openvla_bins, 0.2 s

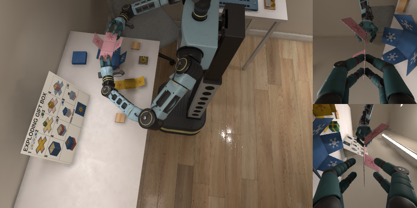R -265 -409 1383, -39 81 -45, 7 -46 -89, 40, tips 18 -28 131, 19 28 131, -19 28 131, -19 -28 131. L -285 -257 1305, -20 -89 41, -3 43 90, 0, tips 18 5 131, 19 -6 131, -19 -7 131, -19 4 131. Base. Camera 2118, 2 -37 -93

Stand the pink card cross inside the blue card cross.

128 128 128 128 128 127 90 128 128 128 128 128 128 128 128 128 128 128 128 128 128 128 128 128 128 1 128 128 128 128 128 128 128 128 128 128 128 128 128 128 128
